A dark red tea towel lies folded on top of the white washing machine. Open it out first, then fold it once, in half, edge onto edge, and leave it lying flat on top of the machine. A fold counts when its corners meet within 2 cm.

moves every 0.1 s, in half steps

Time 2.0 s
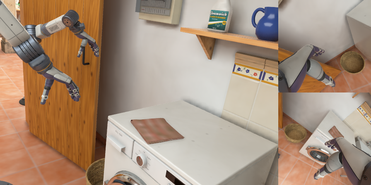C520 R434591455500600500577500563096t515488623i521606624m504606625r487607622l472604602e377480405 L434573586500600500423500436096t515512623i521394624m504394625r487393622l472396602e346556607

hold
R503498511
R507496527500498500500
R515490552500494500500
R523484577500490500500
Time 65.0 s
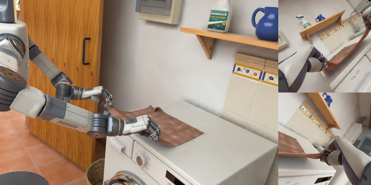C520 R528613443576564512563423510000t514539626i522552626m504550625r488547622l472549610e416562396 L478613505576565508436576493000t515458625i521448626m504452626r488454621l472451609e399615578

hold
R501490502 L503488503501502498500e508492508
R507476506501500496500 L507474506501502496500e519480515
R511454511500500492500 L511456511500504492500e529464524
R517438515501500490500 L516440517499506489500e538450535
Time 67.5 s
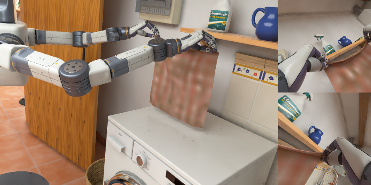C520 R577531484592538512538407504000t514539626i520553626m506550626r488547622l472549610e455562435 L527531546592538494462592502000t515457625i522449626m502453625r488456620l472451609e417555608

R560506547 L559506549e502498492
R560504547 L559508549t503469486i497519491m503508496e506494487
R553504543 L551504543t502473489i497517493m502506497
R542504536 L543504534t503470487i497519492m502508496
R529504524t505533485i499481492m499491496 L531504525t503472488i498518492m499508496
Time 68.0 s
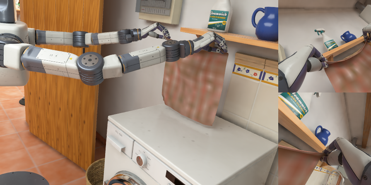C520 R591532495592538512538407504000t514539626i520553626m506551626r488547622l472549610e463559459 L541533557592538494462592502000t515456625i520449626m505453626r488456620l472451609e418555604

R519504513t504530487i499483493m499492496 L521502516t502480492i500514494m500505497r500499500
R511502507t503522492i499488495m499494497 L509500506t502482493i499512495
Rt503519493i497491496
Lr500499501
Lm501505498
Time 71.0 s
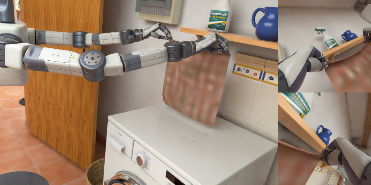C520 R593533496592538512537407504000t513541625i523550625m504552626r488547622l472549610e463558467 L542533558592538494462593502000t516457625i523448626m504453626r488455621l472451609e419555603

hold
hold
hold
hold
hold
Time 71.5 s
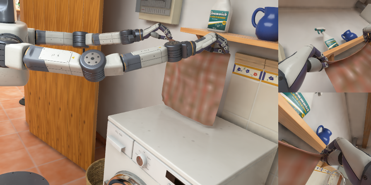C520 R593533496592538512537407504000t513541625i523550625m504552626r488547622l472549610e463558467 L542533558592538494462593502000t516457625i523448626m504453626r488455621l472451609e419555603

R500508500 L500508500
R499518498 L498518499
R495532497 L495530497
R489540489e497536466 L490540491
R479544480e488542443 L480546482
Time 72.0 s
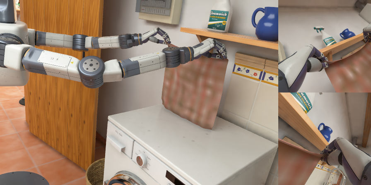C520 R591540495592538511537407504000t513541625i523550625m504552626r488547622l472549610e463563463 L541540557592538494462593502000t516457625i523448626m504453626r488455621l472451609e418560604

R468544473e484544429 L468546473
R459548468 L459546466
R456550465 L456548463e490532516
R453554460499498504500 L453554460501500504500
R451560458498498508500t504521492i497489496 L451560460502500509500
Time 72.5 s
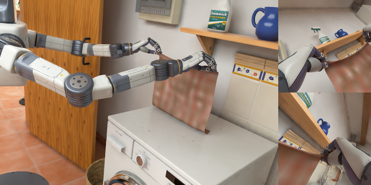C520 R581552487592538512538408504000t513541625i523550625m504552626r488547622l472549610e456575443 L531551549592539494461592502000t516457625i523448626m504453626r488455621l472451609e416569608

R451564458497498510500t505524490i497488495m500492496 L451564458501500511500
R451568460497498510500t505528489i497486494m500491496 L449568457501498511500
R451570458499498512500t506531487i498484493e455510428 L449570457499498512500e492532498
R451568458499496512500t507533485i499482492m501490495 L451568458501498513500e496528493
R449568457499496512500t508534483i500480491 L451568458501498511500e494530490
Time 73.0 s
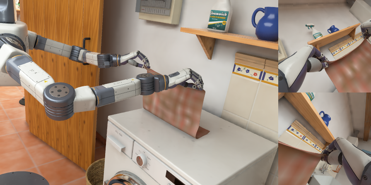C520 R568570476587547513546412507000t512542625i522551626m503552626r488547622l472549610e445580424 L518569538588548496452588502000t516456625i523448626m504453626r488455621l472451609e414578608

R449570457499496512500t506531486i498483492 L449570457501498511500e493534488
R451568458499498512500t506526489i498486494m502491496 L449568457501498513500e494536484
R451570458497498512500t506524490 L449570457501498513500e495536482
R451570458497498512500t505516494i499490496m502494497 L451570458501498513500e493536479
R451568458499496512500t503517494m501493497 L451568458501498513500e492536477
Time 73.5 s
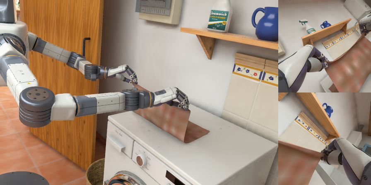C520 R553590464581557514556418510000t513543625i524549625m504552626r488547622l472549610e432580411 L503590526582557497443582502000t516456625i523448626m504453626r488455621l472451609e412588603

R449568457499496512500 L449568457501498513500e491538473
R449570457497498512500 L449570457501498511500e491538473
R453566460497498510500 L453566460499498510500e491536473
R456562463500498508500 L456562463500498508500e488534474
R461558467 L461556467e488532476
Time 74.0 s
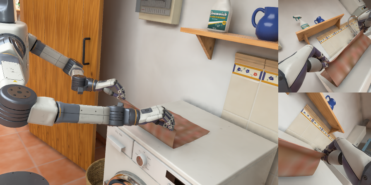C520 R540607453576564515563423512000t512544625i523550626m503552627r488547622l472549610e421576401 L490607516577564499436577501000t516456625i523448626m504452626r488455621l472451609e409597596

R463554469499500502500 L461554467e485532477
R464554472 L464554472499500502500e485532479
R467548470 L466550472e477540477
R467546475 L469544475e469548475
R471540476 L471540476e471544478
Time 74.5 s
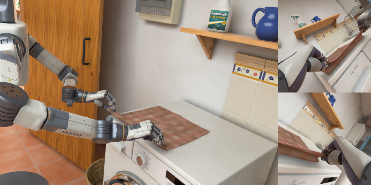C520 R531620446575564515563423512000t512544625i523550626m503552627r488547622l472549610e416574398 L481620508576565499435576501000t516456625i523448626m504452626r488455621l472451609e404607590

R477536479 L474536481e470540480
R480534482 L478534482e468540479
R483526485 L485526486e476528483
R488520491499500502500 L488520491t501481493i497514495
R495508495 Lt501483494i497513495
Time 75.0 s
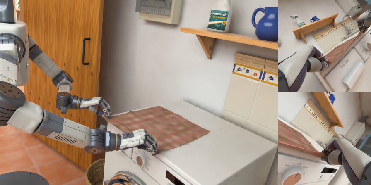C520 R527627442575564515563423512000t512544625i523550626m503552627r488547622l472549610e414574397 L476627504576565499435576501000t516456625i522448626m504452626r488455621l472451609e398615585

R498504499 L498504499
hold
hold
hold
hold
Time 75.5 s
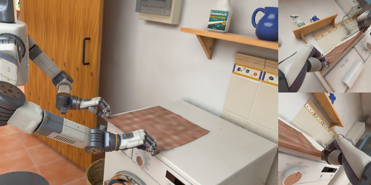C520 R526627442575565515563424512000t512544625i523550626m503552627r488547622l472549610e414574397 L476627504576565499435576501000t515456625i521448626m504452626r488455621l472451609e398616585

R501488498501500498500 L502488501
R501474496501502496500 L502474499501502502500
R502454494500502494500 L503454495501504504500
R502436494500502492500 L502434492500506506500e524476502
R503416490503504490500 L505414491500506508500e535460501
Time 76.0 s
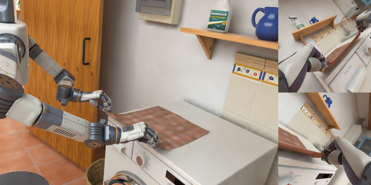C520 R527617441578561514560420511000t512544625i523550626m503552627r488547622l472549610e414568395 L477616503574567497433574503000t515456625i521448626m504452626r488455621l472451609e400613586

R503404490503504490500 L505402491501506511500e551436503
R503398490501504488500 L505396489501506511500e561414506
R503402490501504488500 L505396489501506511500e564394509
R505402489501504488500 L505396489501508511500e561376510
R505400489501504488500 L505396489501508511500t501481493i499514495e553366510
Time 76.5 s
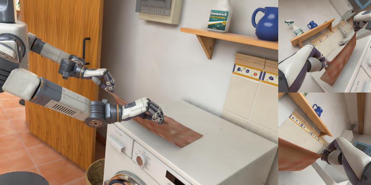C520 R528592438584553512552415508000t512543625i523550626m503552627r488547622l472549610e412549394 L478592501568573493427568508000t515456625i521448626m504452626r488455621l472451609e415589588

R503400490503504488500 L503398490501506511500t501483494i499513495e541360509
R501396490503504488500 L503396490499506510500t501481493i498514495m500506497e529354508
R499400489501504490500 L501398490500506508500t501482493i497512495m500505497e516360502
R499400489500502492500 L500398492500504506500e503362503
R496400493 L496396493501502504500e491354495
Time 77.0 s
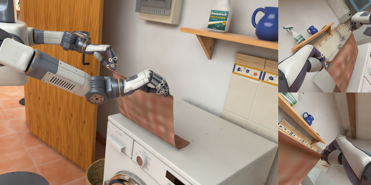C520 R528563436589544510544410505000t512543625i523550626m503552627r488547622l472549610e408533395 L478563498561579490422562512000t515456625i522448626m504452626r488455621l472451609e422552589

R494398492501500498500 L493398494t501483494e478356496
R493400494e465456505 L491398494e467368493
R493396494e465468501 L493396494t501481493i498514495m501506497e459372491
R491410494 L493410494t501483494i498513495e455388490
R493424494 L493424496e455410490
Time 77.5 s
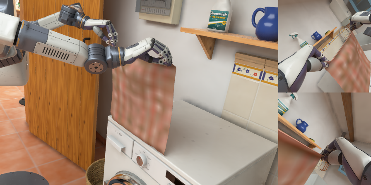C520 R526540434589544510544410504000t512543625i523550626m503552627r488547622l472549610e400520397 L476539496561579491422561512000t516456625i523448626m504452626r488455621l472451609e413518586

R497446497 L494446498e465438493
R499466498 L498464499e477462494
R501484498 L501482498e488482497
Le496496499
hold
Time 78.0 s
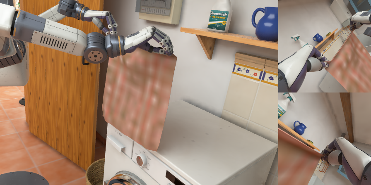C520 R526531433589544510544410505000t512543625i523550626m503552627r488547622l472549610e397516399 L476531496560579491422561512000t516456625i522448626m504452626r488455621l472451609e408508585

hold
hold
hold
R500500500
hold
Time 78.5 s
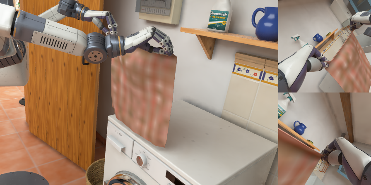C520 R526531433589544510544410505000t512543625i523550626m503552627r488547622l472549610e397516399 L476531496561579491422561512000t516456625i522448626m504452626r488455621l472451609e408508585

hold
hold
hold
hold
hold
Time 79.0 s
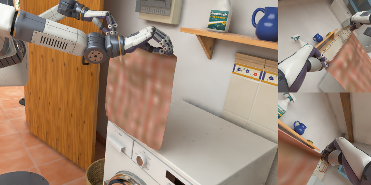C520 R526531434589544510544410505000t512543625i523550626m503552627r488547622l472549610e397516399 L476531496561579491422561512000t516456625i522448626m504452626r488455621l472451609e408509585

hold
hold
hold
hold
hold
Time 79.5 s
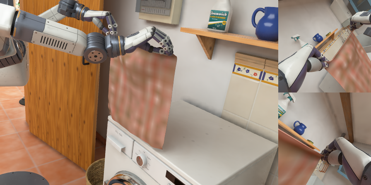C520 R526531434589544510544410505000t512543625i523550626m503552627r488547622l472549610e397516399 L476531496561579491422561512000t516456625i522448626m504452626r488455621l472451609e408509585

hold
hold
hold
hold
hold
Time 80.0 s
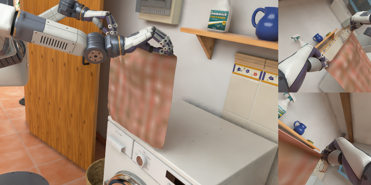C520 R526531434589544510544410505000t512543625i523550626m503552627r488547622l472549610e397516399 L476531496561579491422561512000t516456625i522448626m504452626r488455621l472451609e408509585

hold
hold
hold
hold
hold
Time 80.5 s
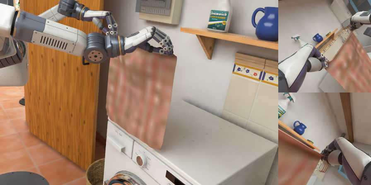C520 R526531434589544510544410505000t512543625i523550626m503552627r488547622l472549610e397516399 L476531496561579491422561512000t516456625i522448626m504452626r488455621l472451609e408509585

hold
hold
hold
hold
hold
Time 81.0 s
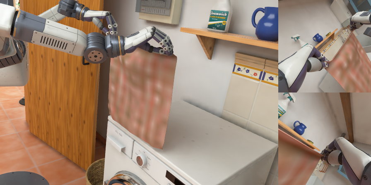C520 R526531434589544510544410505000t512543625i523550626m503552627r488547622l472549610e397516399 L476531496561579491422561512000t516456625i522448626m504452626r488455621l472451609e408509585

hold
hold
hold
hold
hold
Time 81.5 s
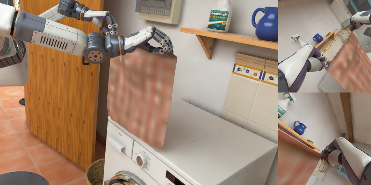C520 R526531434589544510544410505000t512543625i523550626m503552627r488547622l472549610e397516399 L476531496561579491422561512000t516456625i522448626m504452626r488455621l472451609e408509585

hold
hold
hold
hold
Re500510494
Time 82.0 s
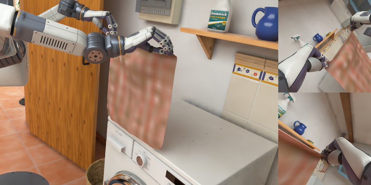C520 R526531434589544510544410505000t512543625i523550626m503552627r488547622l472549610e397516399 L476531496561579491422561512000t516456625i522448626m504452626r488455621l472451609e408509585

Re500530484
Re500548477
Re502552478
Re503552480
Re502544484
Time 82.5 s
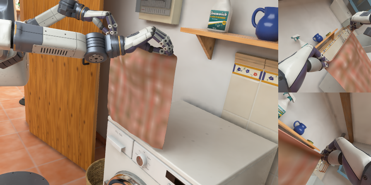C520 R526531433589544510544410505000t512543625i523550626m503552627r488547622l472549610e397527394 L476531495561579491422561512000t516456625i522448626m504452626r488455621l472451609e408508585

R495502497 L498502499e495490497
R490502491 L495502497500498500500e492484492
R483504485 L489504493e493488488
R480508482 L486508490500496500500
R479514484 L488516491
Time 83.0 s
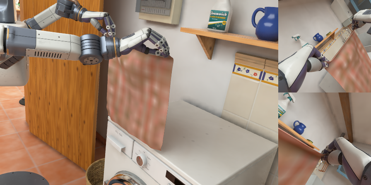C520 R522533430589544510543410505000t512543625i523550626m503552627r488547622l472549610e394530392 L474532494561579492422561510000t516456625i522448626m504452626r488455621l472451609e407506583

R485524488499500502500 L492526492500496500500
R493540494 L495542497
R501552498499500504500 L498552499501500498500
R505556503 L503556503e513518499
R512550509501500504500 L511552507501500498500e512516503
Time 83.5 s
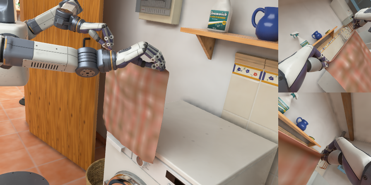C520 R521544430588546510546411505000t512543625i523550626m503552627r488547622l472549610e392534391 L473544494562578493422562510000t516456625i522448626m504452626r488455621l472451609e409510582

R527538522501500504500 L524538519e513522514
R544524535 L537524533499500498500e519538530
R559514549 L552512545499500498500e523554544
R566508555499500502500 L559508549499500498500e520550543
R566506553 L561506550499500496500
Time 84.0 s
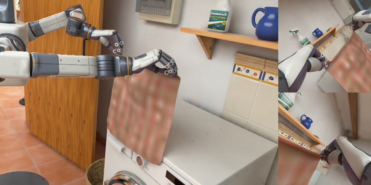C520 R535549441587548510548412505000t512543625i523550626m503552627r488547622l472549610e407545393 L485549503564577492424564509000t516456625i522448626m504452626r488455621l472451609e414520589

R562504548499502502500 L558504547e510540538
R562500546 L558500547501500496500e511546536
R565496553498500501500 L561500552499500496500e506536533
R565496557497500503500 L562498554500500494500t501482493e500522529
R563496556 L562498554500500494500t501479492i497515494e499518527
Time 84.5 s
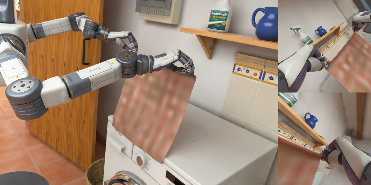C520 R550550452586550509550414505000t512543625i523550626m503552627r488547622l472549610e429571405 L500549515566575492426567509000t516456625i522448626m504452626r488455621l472451609e416529598

R561502552499500502500 L561504552500500494500t502476490i497517493m501507496r500501499e500518523
R559516549499500504500 L557518549498500493500t503473488i498519492m501508495e503528519
R556534544499500504500 L554534546498500493500t504469486i499520491m501509495r500501499e506536516
R553550543499500504500 L553550543499500496500t503468485i496520491e506544516
R549556540498500506500 L549558540500500494500t502476490i498516493m500507496e507548512
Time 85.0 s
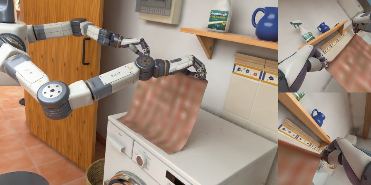C520 R566557466584554509553416506000t512543625i523550626m503552627r488547622l472549610e443578421 L516557528570571492430571509000t516456625i522449626m505452626r488456620l472451609e416536603

R550560538498500506500 L547562540500500494500t501483493i499513495m499505497r500499501
R548560538501500504500 L545562539500500494500
R545560539501500504500 L545560539499500496500
R546560537498500506500 L544562537499500496500e504552501
R544560535498502506500 L542560536499500496500t501482494e505548495
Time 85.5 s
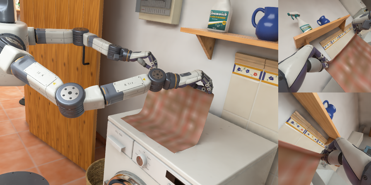C520 R579573476581558509558419506000t512544625i523550626m503552627r488547622l472549610e451583436 L528573538573568491433574509000t516457625i523450626m503453625r488455621l472451609e418550604

R544562535498502506500 L543562534499500496500
R543558534499500504500 L543560534499500496500t501479493i497513495
R536556528499500504500 L536560528499500496500t501481493i497512495
R523554521500500506500 L523556521t501480492i497513495m501505497e504542485
R505546503500500506500 L505548505499500502500t500481493i497512495m501505498
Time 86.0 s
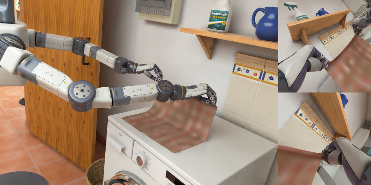C520 R588589484578562508562422506000t512544625i523550626m503552627r488547622l472549610e456585453 L537589546575566491435575508000t516457626i523450626m503453625r488455621l472451609e419564601

R487538488498500506500 L487536488501498504500t500482493
R470532473498498506500 L468532473501496504500
R458524462500496506500 L457524461501494504500
R448522455500494506500 L447520457500490506500e501504498
R443520451500494508500t504518493i497489496m501492496 L443518451500490506500t501481493
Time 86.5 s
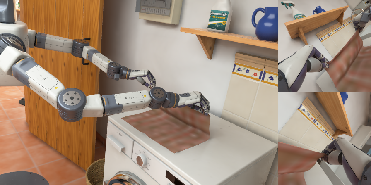C520 R579596477575566510565425508000t512544625i523550626m503553627r488547622l472549610e450589440 L529596539572569494431573505000t516458626i523450625m504454626r488455621l472451609e419567601

R441518451498494508500t505522492i497487495m501491496 L441518449501490504500e499530487
R442520453498492506500t505525490i497486494m502490495 L445520452501490504500e494554484
R447526457500492506500t506528488i498483493m502489495 L449526457499490504500e493556479
R453530458501494504500t507532485i499480491m502487494 L453530460499490504500
R458534464499494504500t508534484i500479490 L456534463499490502500
